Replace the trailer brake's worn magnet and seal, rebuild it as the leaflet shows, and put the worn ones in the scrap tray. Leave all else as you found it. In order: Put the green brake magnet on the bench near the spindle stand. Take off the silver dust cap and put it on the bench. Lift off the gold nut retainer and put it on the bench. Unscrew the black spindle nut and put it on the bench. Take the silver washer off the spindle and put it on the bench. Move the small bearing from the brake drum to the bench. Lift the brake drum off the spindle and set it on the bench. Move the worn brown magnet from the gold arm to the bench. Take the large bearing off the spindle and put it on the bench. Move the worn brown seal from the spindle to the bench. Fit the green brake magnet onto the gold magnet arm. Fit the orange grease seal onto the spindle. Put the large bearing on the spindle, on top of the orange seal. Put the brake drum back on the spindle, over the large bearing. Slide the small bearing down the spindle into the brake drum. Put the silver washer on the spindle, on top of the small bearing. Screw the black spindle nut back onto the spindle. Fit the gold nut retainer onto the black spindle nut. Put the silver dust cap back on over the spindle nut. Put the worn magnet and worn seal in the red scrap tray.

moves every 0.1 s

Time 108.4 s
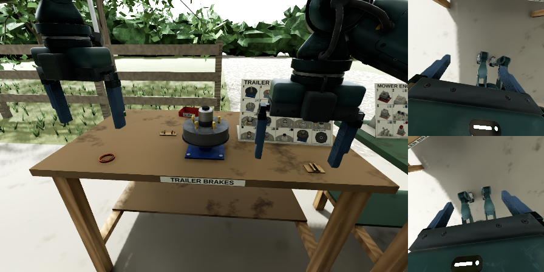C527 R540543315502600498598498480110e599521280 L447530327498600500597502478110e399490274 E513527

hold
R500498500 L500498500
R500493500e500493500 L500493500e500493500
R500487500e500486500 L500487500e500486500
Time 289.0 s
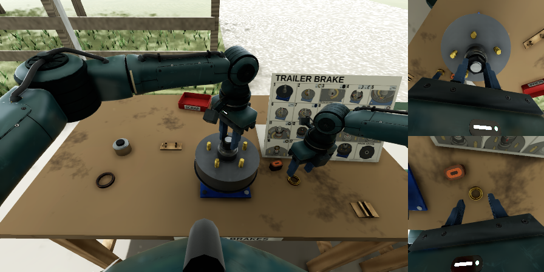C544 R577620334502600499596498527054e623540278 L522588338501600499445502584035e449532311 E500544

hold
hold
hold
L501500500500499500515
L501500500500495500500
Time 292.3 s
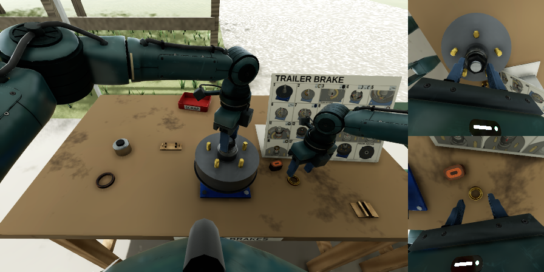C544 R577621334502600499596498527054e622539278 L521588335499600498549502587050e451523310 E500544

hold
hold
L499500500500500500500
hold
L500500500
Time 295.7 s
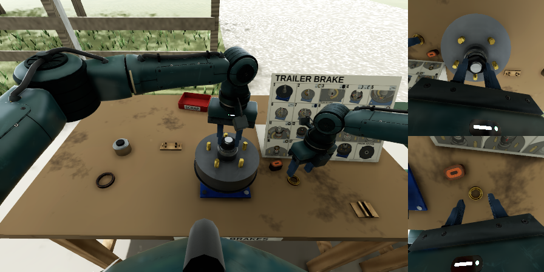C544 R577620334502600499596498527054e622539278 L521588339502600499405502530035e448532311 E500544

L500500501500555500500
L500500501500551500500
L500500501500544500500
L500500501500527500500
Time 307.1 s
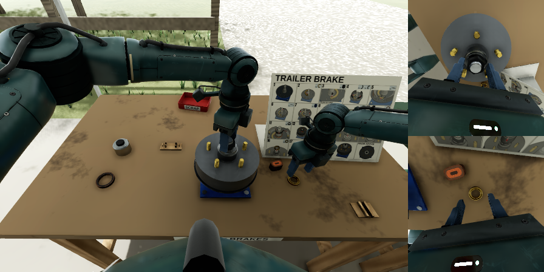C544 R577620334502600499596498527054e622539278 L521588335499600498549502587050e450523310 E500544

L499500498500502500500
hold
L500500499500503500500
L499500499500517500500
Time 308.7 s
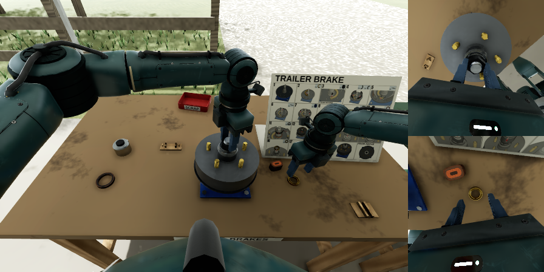C544 R577621334502600499596498527054e622539278 L517589337500600502530502405035e449529311 E500544

L499500498500556500500
L499500498500556500500
L499500499500556500500e499501500
L499500499500556500500
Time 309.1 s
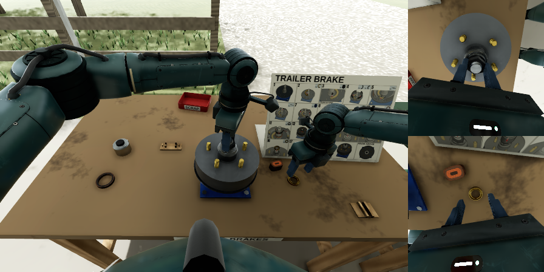C544 R577621334502600499596498527054e622539278 L518589339501600501450502413035e449530311 E500544

L499500499500557500500
L499500500500557500500e499502500
L499500500500556500500
L499501499500556500500
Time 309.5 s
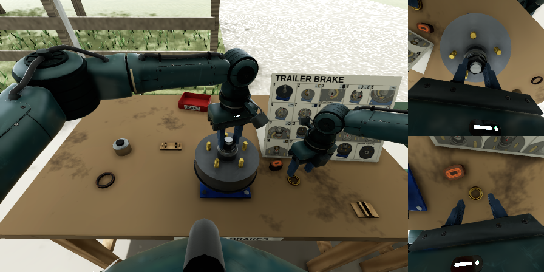C544 R577620334502600499596498527054e622539278 L519589339502600500402502479035e449531311 E500544

L499501499500556500500e499501500
L499501499500556500500
L499500499500555500500
L499500499500550500500
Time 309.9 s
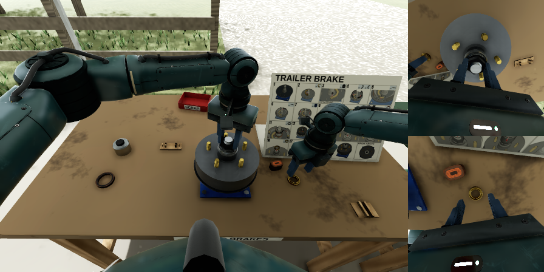C544 R577620334502600499596498527054e622539278 L521589338501600499419502558035e449532311 E500544

L499501499500543500500e499500500
L499501499500526500500
hold
L499500499500501500500
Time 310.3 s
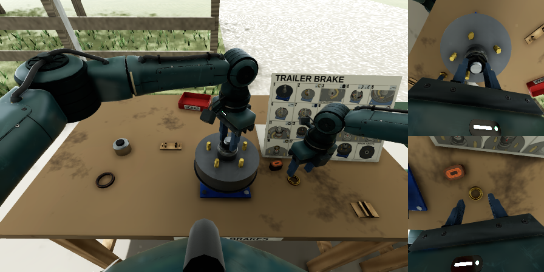C544 R577620334502600499596498527054e622539278 L521589337501600499449502586035e449532311 E500544

hold
L499500499500500500515
L499500499500499500500
L500500500500496500500
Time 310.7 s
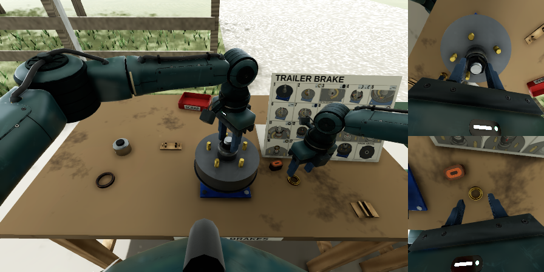C544 R577620334502600499596498527054e622539278 L521589337501600499449502586049e448532311 E500544

L500501500500486500500
L500501500500473500500
L500500500500460500500e501497500
L500500500500450500500
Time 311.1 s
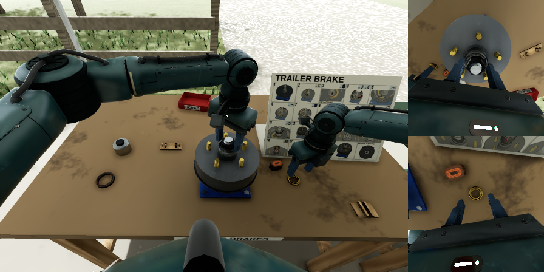C544 R577620334502600499596498527054e622539278 L521589338501600499421502561050e448532311 E500544

L500500500500446500500
L500500501500445500500e501498500
L500499501500445500500
L500499500500445500500
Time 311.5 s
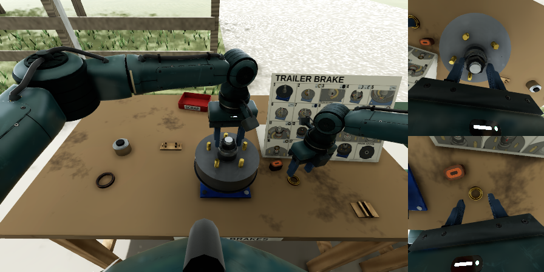C544 R577620334502600499596498527054e622539278 L519589339502600500401502484050e449531311 E500544

L500500499500445500500e500498500
L501500500500445500500
L501500500500446500500e502496500
L500500500500446500500
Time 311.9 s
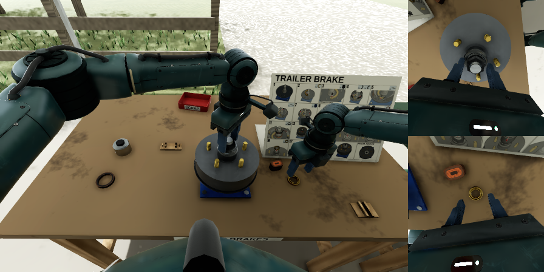C544 R577621334502600499596498527054e622539278 L518589339501600501444502417050e449531311 E500544

L500500500500445500500
L500500500500445500500e500494499
L500500500500445500500
L500499500500445500500
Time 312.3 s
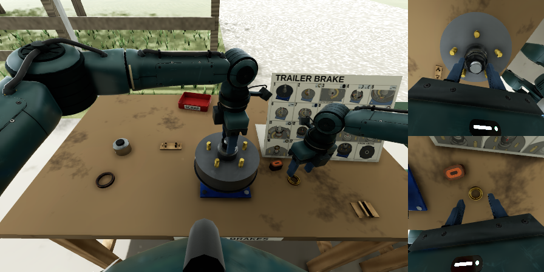C544 R577620334502600499596498527054e622539278 L517589337500600502523502403050e449528311 E500544

L499500500500445500500
L499500501500445500500e501496500
L500500500500445500500
L500499500500447500500
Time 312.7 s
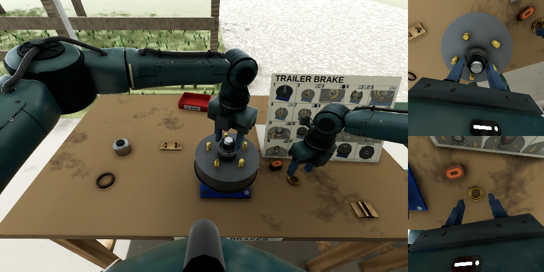C544 R577620334502600499596498527054e622539278 L517589336498600501581502442050e449528311 E500544

L500500499500455500500e500495499
L500500500500465500500
L500500499500480500500
hold
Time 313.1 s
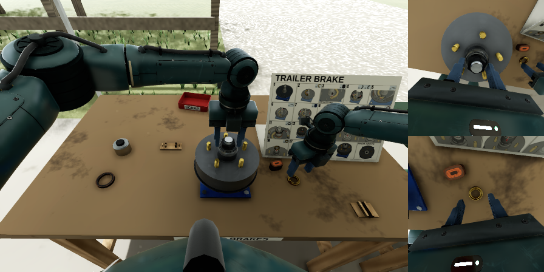C544 R577620334502600499596498527054e622539278 L518589334498600500600502500050e449526311 E500544

L500500500500499500500
hold
hold
L500500500
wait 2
R499507500500500500503 L500500501500501500475
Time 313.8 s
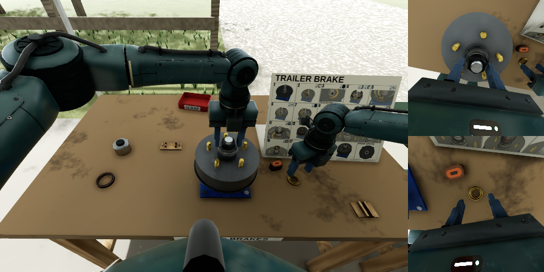C544 R577620334502600499596498527054e622539278 L518589334498600500600502501050e449526311 E500544

R499514499 L501500502500502500500
R499521499
R499523499500500500495 L500500501500503500500
R500519499 L500500500500515500500
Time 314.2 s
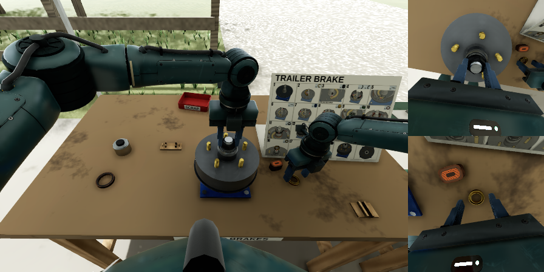C544 R576628333502600499596498527056e621542280 L518589335498600500600502498035e450526311 E500544

R501512500 L500500500500530500500
R500505500 L500500500500543500500e498502500
L500501501500551500500
L500501501500555500500
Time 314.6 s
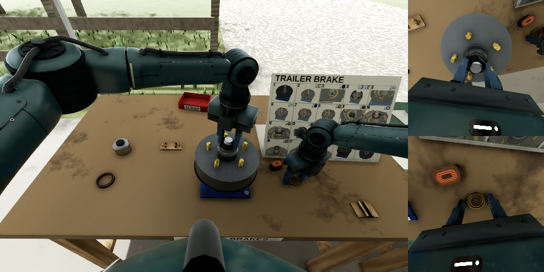C544 R577632333502600499596498527052e620544280 L517589336498600501582502443035e449528311 E500544

L500501501500556500500e500501500
R500501500 L500501501500556500500
L500501501500555500500
L500500501500555500500
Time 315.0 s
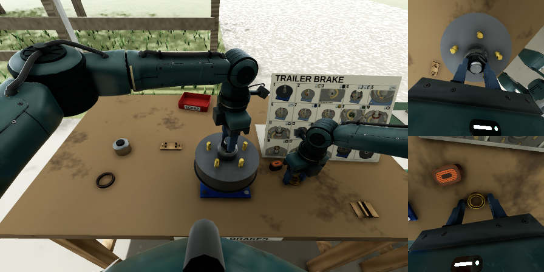C544 R577632333502600499596498527052e620544280 L517589338500600502513502401035e449529311 E500544

L500500501500556500500e499502500
L500500501500556500500
L500500501500556500500
L500501501500556500500e500501500
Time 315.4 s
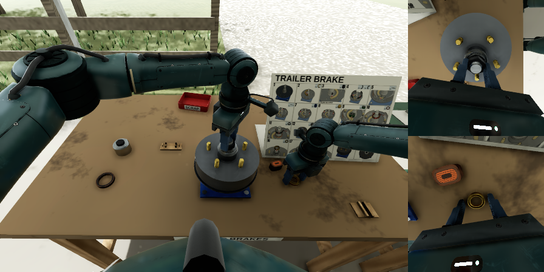C544 R577632333502600499596498527052e620544280 L518589339501600501435502424035e449531311 E500544

L500501501500555500500
L500501501500555500500
L500501501500553500500
L500500501500541500500e500501500
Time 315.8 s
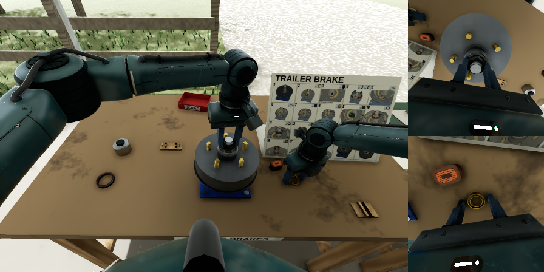C544 R577632333502600499596498527052e620544280 L520589339502600500400502495035e449532311 E500544

L500500501500528500500
L500500501500524500500
L500500501500526500500
L500500501500527500500
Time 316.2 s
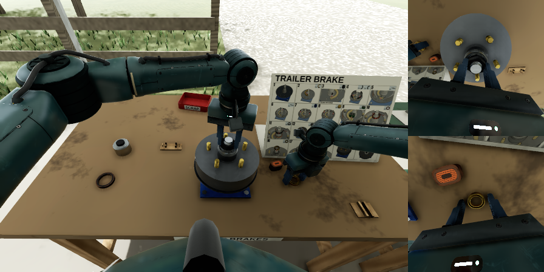C544 R577632333502600499596498527052e620544280 L521589339502600499406502535035e449533311 E500544

L500500500500527500500e501497500
L501500500500525500500
L501500500500521500500
L501500500500514500500
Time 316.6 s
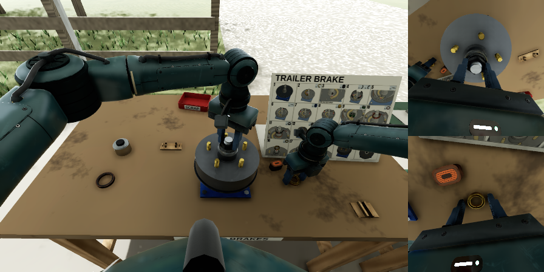C544 R577631333502600499596498527052e621544280 L521589338501600498423502563037e449532311 E500544

L501500501
hold
hold
R500500500500500500473 L501500502501504500537
